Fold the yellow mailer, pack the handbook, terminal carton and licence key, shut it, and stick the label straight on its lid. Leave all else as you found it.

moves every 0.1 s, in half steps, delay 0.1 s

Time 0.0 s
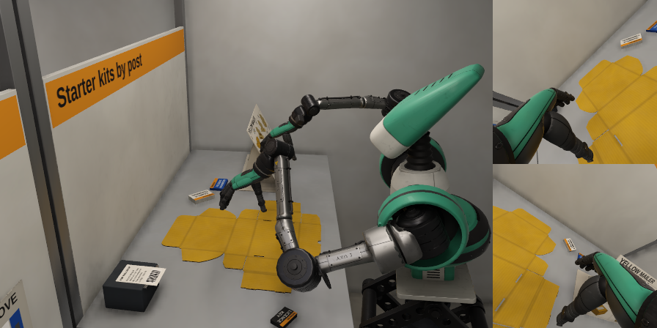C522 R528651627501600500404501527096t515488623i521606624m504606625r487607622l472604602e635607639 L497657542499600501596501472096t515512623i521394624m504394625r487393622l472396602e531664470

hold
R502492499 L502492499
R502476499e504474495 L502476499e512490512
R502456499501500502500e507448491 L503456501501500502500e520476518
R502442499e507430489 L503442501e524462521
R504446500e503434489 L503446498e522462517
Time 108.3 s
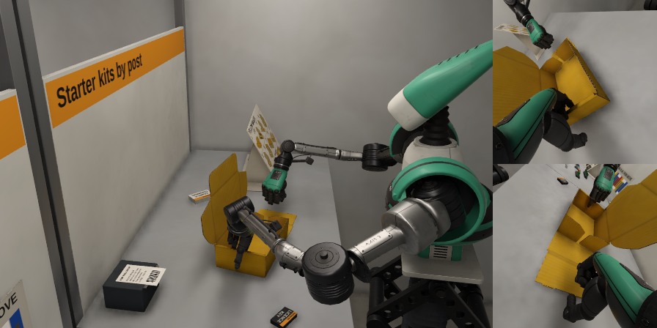C522 R527699615503600506450506414008t516517607i520536572m506543574r490540566l478539559e618655630 L494690521480598492476487404033t515486624i515421626m506457574r490460566l478461560e539638433

R497556499 Lm500499504
R497538499 L495518491
hold
Lm500500503
R497512499
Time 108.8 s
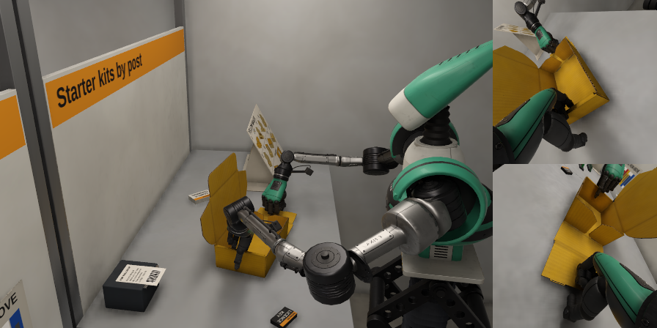C522 R527706615503600507449508414007t516517606i520536572m506543574r490540566l478539559e617657629 L494690521480598492476487404033t515486624i515421626m506456575r490460566l478461560e539638433

Lm500500502
R498512497
R492512486499498498500 Lm499500502
R484510477
R485510474497498499500 Lm499500502
R489510481 Lm500500502
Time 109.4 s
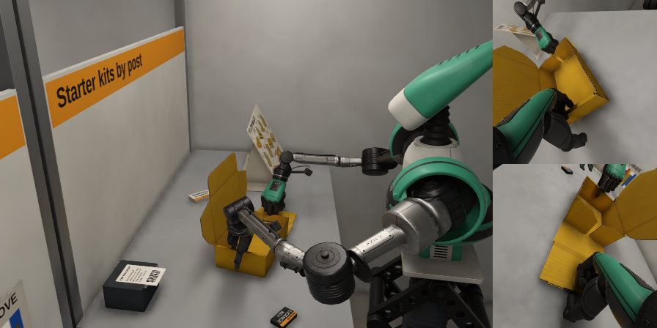C522 R526706612503600507450508414008t516517607i520536572m506543574r490540566l478539559e615657628 L494690521480598492476487404033t515486624i515421626m506457575r490460566l478461560e539638433

R493512484 Lm500500502
R493510484
R495504487492498502500
R497496490487498505500e508498502
R499490494485500506500
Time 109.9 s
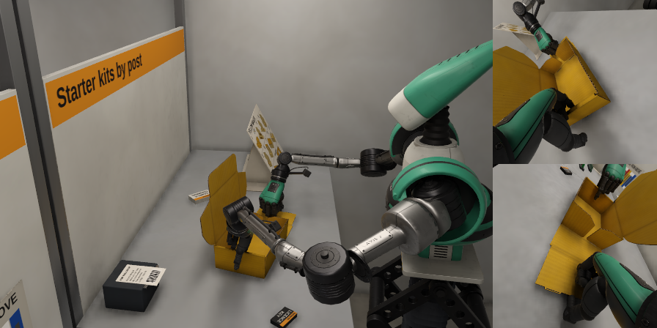C522 R525705610502600505451505413009t516515607i520536572m506543574r490540566l478539559e616658627 L493690521481598492476487404032t515486624i515421626m506458573r490460566l478461560e539638433

R497484495486500508500
R497478495481500511500 Lm500498504
R497474495475500513500
R497476495477500512500 Lm500498505
R497478495478500511500 L501516497m500498505
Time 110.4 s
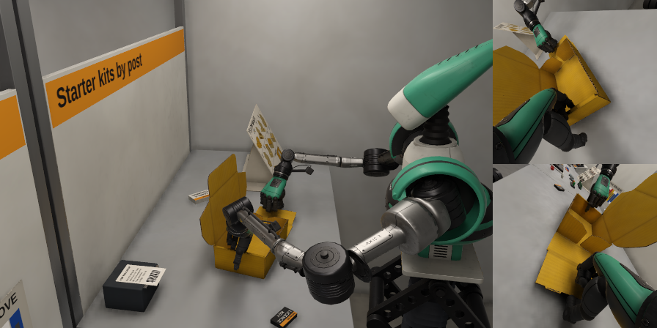C522 R525701609493599489451487414009t516515607i520536572m506543574r490540566l478539559e619658628 L493690521481598492476487404032t515486624i515421626m506458572r490460566l478461560e539638433

R495468491474500515500
R495454487466500518500 L502516499m500497506
R494444485463502520500 L501516502
R491444485466502518500 L502516503
R492452486472502516500 L502516503
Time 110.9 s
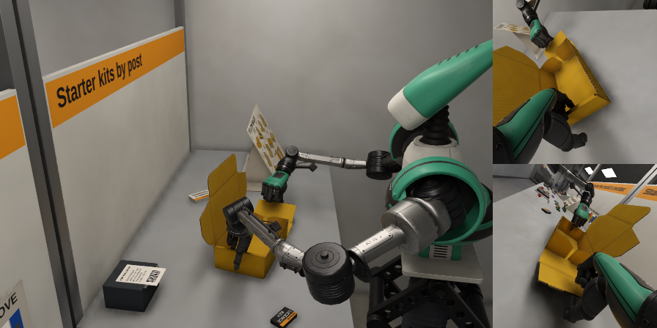C522 R523690606479591465454459421008t516516607i520536572m506543574r490540566l478539559e622661626 L493690521481598492476487404032t515486624i515421626m507457573r490460566l478461560e539638433

R491462489478502513500 L502516503
R495478496486502508500 L502516503m499497506
hold
hold
hold
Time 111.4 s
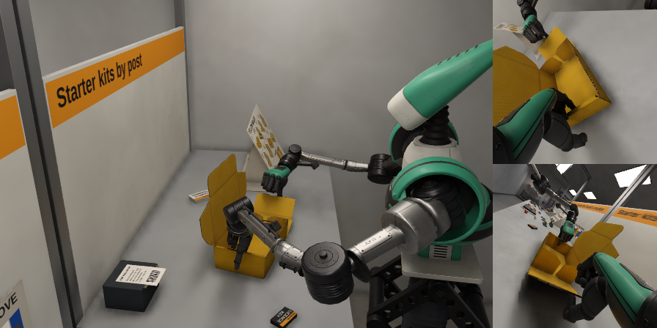C522 R522683604472584454457446428008t516516607i520536572m506543574r490540566l478539559e623663625 L494690522481598492477487404033t515486624i515421626m506457573r490460566l478461560e539638433

Lm500497506
hold
R499500498 Lm500497507
hold
Lm500498507
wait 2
R494490485
R489480469502504499500
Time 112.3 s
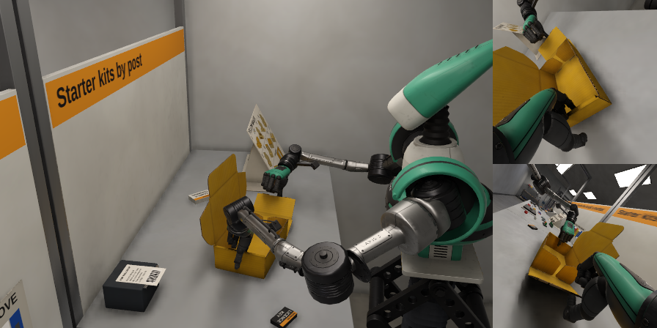C522 R522682603472584454457446428008t516516607i520536572m506543574r490540566l478539559e623663625 L494690522481598492477487404032t515486624i515421626m507457574r490460566l478461560e539638433

R484472458502506499500
R481470453502506499500e499494505 Lm499498506
R475466438509506495500
R468468426516508488500
R465472421518510487500
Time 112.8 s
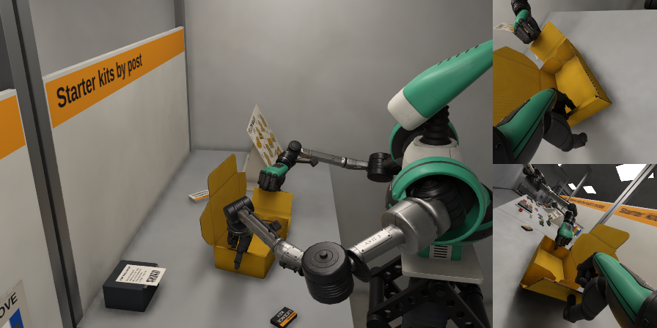C522 R517675589473588461451453427008t516516607i520536572m506543574r490540566l478539559e620661626 L494690522481598492477487404032t515486624i515421626m506457574r490460566l478461560e539638433

R465478421513512490500
R466484420507512496500
R466492423502510499500 Lm499497505
R471502436502510499500
R476512452502510496500
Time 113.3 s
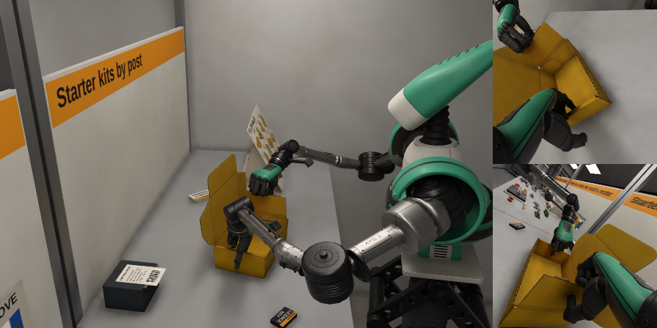C522 R510671571475592470442461428009t515515607i520536572m506544575r490540566l478539559e611661623 L494690522481598492477487404033t515486624i515421626m506457574r490460566l478461560e539638433

R481514460502510496500
R482514462502508496500
R485520467503508498500
R487526475505508497500 Lm500498506
R489532481504508495500
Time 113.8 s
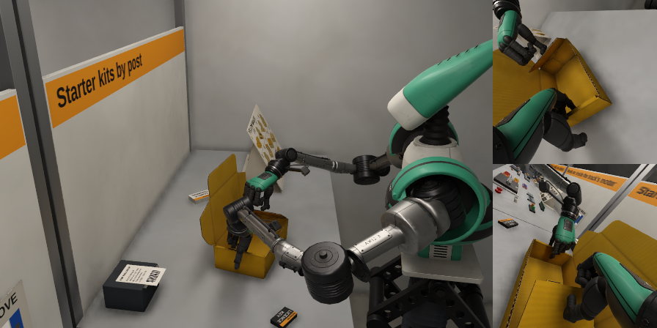C522 R506676562476594475436465432008t516516607i520536572m506543574r490540566l478539559e607663620 L494690522481598492477487404033t515486624i515421626m506457574r490460566l478461560e539638433

R490536483506506494500
R490540487508506490500
R493532492510504489500
R498492501502500499500 Lm500498506
R504450511492492510500
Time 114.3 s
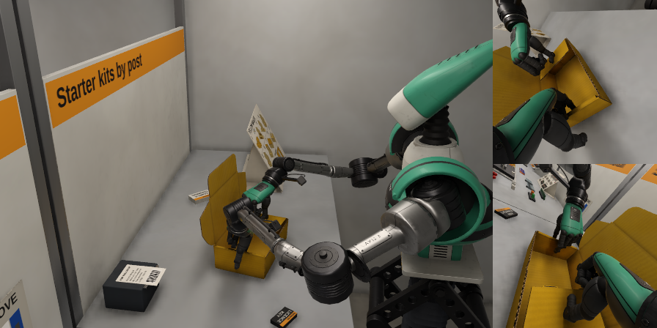C522 R505682559480596481432473432008t516517607i520536572m506543574r490540566l478539559e604663618 L494690522481598492477487404033t515486624i515421626m506457574r490460566l478461560e539638433

R514424531491488508500
R523420547498486501500
R528426563506488494500 Lm500498505
R533438571509492492500
R536462584512500488500
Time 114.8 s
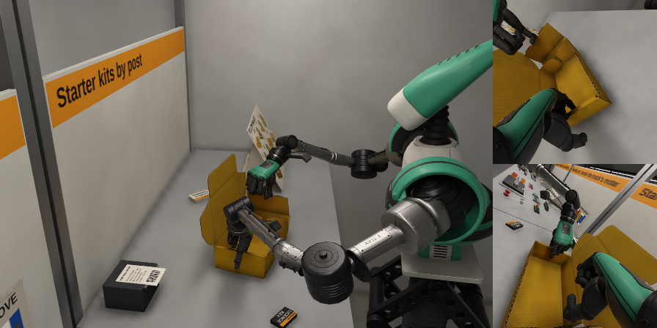C522 R511664571481596479439472426008t516517607i520536572m506543574r490540566l478539559e606656625 L494690522481598492476487404033t515486624i515421626m506457574r490460566l478461560e539638433

R534484589512508488500
R528498579510512489500
R521502559508510490500
R510502533
hold
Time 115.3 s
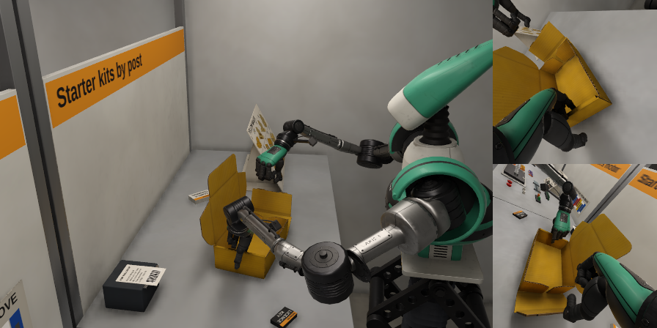C522 R518662588487598488432482429008t516517607i520536572m506543574r490540566l478539559e614650632 L494690522481598492477487404033t515486624i515421626m506457574r490460566l478461560e539638433

hold
hold
Rt500499501i500499504
R498500501500502500500t501495508i500502526
Rt503487515i500528550
Rt500477515i498559547
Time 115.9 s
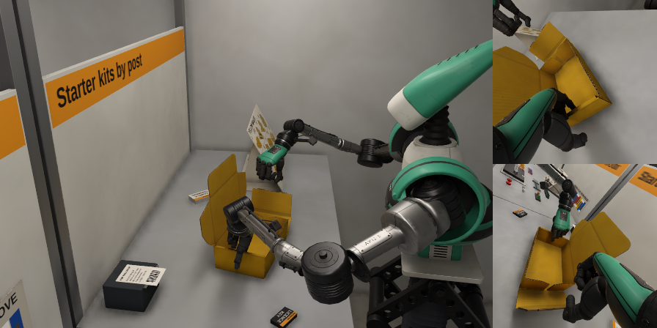C522 R518662588488598488431483430014t517511615i520538601m506543574r490540566l478539559e614650632 L494690522481598492476487404033t515486624i515421626m506457574r490460566l478461560e539638433

Rt498478508i498566523 Lm500499505
Rt499485501i496541502
Rt499494499i497518496
Rt499497499i497506498
Rt499498500
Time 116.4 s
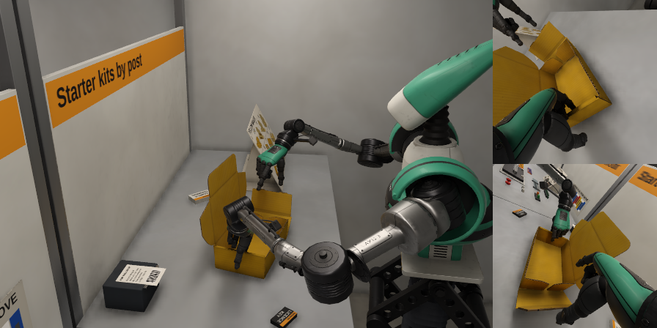C522 R518662589488598488431483430070t516489623i516604624m506543574r490540566l478539559e614650632 L494690522481598492476487404032t515486624i515421626m507457574r490460566l478461560e539638433

hold
Lm499498506
hold
R498502504500498500500t500503501i500491502
R507506524499496503500t500508502i500486502
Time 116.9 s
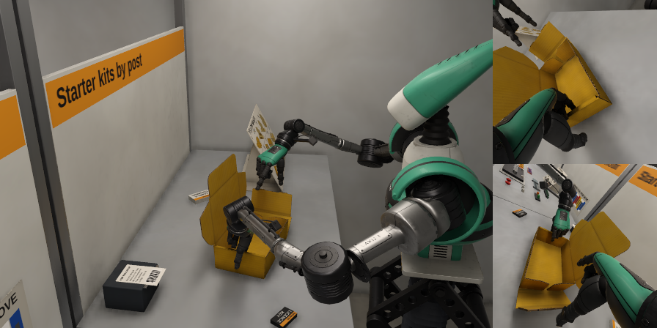C522 R518662589488598488432483429071t515488623i515604624m506543574r490540566l478539559e614650632 L494690522481598492476487404032t515486624i515421626m506457574r490460566l478461560e539638433

R519510544500494504500t500511501i500484501
R527514561500492507500t500511501i500488500
R529514564500492507500t500511500i500489500
R527516565500492507500t500511500i500488500
R527520561499492505500t500511500i500488500
